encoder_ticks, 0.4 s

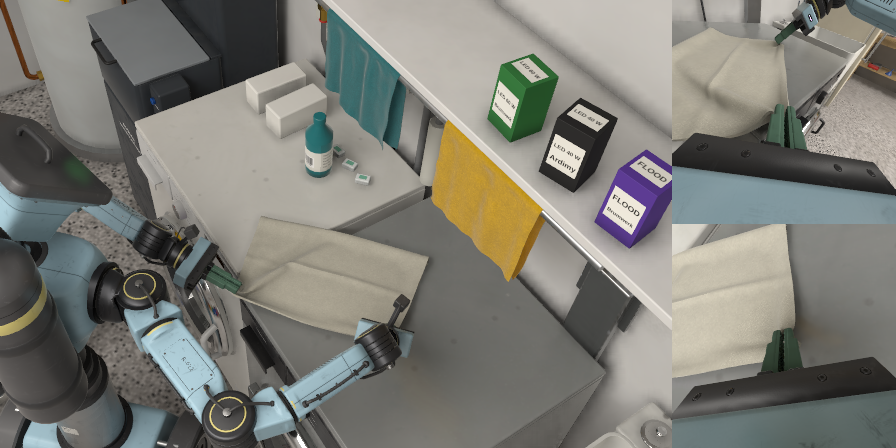R joints 91 136 -84 92 118 -64 -44, 143 -722 43, 67 -5 -74, -8 -100 0, 4. L joints 80 -18 -94 96 -138 21 40, 173 -368 45, -19 -94 -28, -98 20 -1, 3. Torso joints 116. Camera -727 -746 1422, 63 11 -77, 21 -98 3
3081,3591,1089,3096,3387,1320,1546,4,2953,1840,975,3142,476,2289,2500,3,116

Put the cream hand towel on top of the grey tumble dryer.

3091,3627,1068,3127,3380,1335,1546,5,2963,1849,956,3143,501,2253,2481,4,116
